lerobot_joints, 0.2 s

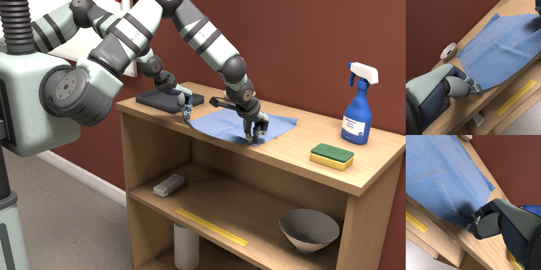R joints 138 5 -41 110 -39 5 -17, 503 -381 890, -1 1 -100, 100 0 -1, 0, tips 13 33 102, 14 46 102, 6 37 58, -8 34 52. L joints 120 -9 69 92 58 10 13, 485 -140 912, -1 -21 -98, -100 7 -1, 0, tips 11 -36 105, 14 -43 105, 6 -38 53, -8 -36 47. Torso joints 653. Camera -395 -964 1361, 70 60 -39, 65 -76 1
{"right_j1.pos": 137.5, "right_j2.pos": 5.1, "right_j3.pos": -40.5, "right_j4.pos": 109.8, "right_j5.pos": -39.1, "right_j6.pos": 4.5, "right_j7.pos": -17.3, "right_grip.pos": 0, "right_thumb_x.pos": 13.4, "right_thumb_y.pos": 33.0, "right_thumb_z.pos": 101.7, "right_index_x.pos": 14.3, "right_index_y.pos": 46.3, "right_index_z.pos": 102.4, "right_middle_x.pos": 5.5, "right_middle_y.pos": 36.6, "right_middle_z.pos": 58.0, "right_ring_x.pos": -8.4, "right_ring_y.pos": 34.0, "right_ring_z.pos": 51.6, "left_j1.pos": 119.9, "left_j2.pos": -9.1, "left_j3.pos": 69.0, "left_j4.pos": 91.6, "left_j5.pos": 58.2, "left_j6.pos": 10.2, "left_j7.pos": 12.8, "left_grip.pos": 0, "left_thumb_x.pos": 11.0, "left_thumb_y.pos": -35.8, "left_thumb_z.pos": 105.4, "left_index_x.pos": 14.1, "left_index_y.pos": -42.6, "left_index_z.pos": 105.4, "left_middle_x.pos": 5.5, "left_middle_y.pos": -38.0, "left_middle_z.pos": 52.7, "left_ring_x.pos": -8.4, "left_ring_y.pos": -36.2, "left_ring_z.pos": 46.9, "t1.pos": 653.4}

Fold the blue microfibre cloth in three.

{"right_j1.pos": 137.0, "right_j2.pos": 5.2, "right_j3.pos": -40.2, "right_j4.pos": 109.0, "right_j5.pos": -38.8, "right_j6.pos": 4.6, "right_j7.pos": -16.9, "right_grip.pos": 0, "right_thumb_x.pos": 13.5, "right_thumb_y.pos": 37.1, "right_thumb_z.pos": 100.6, "right_index_x.pos": 14.4, "right_index_y.pos": 42.5, "right_index_z.pos": 101.2, "right_middle_x.pos": 5.5, "right_middle_y.pos": 36.5, "right_middle_z.pos": 56.2, "right_ring_x.pos": -8.4, "right_ring_y.pos": 34.0, "right_ring_z.pos": 49.6, "left_j1.pos": 119.9, "left_j2.pos": -9.2, "left_j3.pos": 68.9, "left_j4.pos": 91.5, "left_j5.pos": 58.2, "left_j6.pos": 10.2, "left_j7.pos": 12.7, "left_grip.pos": 0, "left_thumb_x.pos": 13.4, "left_thumb_y.pos": -49.0, "left_thumb_z.pos": 100.7, "left_index_x.pos": 15.9, "left_index_y.pos": -30.2, "left_index_z.pos": 99.7, "left_middle_x.pos": 5.6, "left_middle_y.pos": -37.5, "left_middle_z.pos": 52.8, "left_ring_x.pos": -8.4, "left_ring_y.pos": -36.3, "left_ring_z.pos": 46.8, "t1.pos": 653.4}
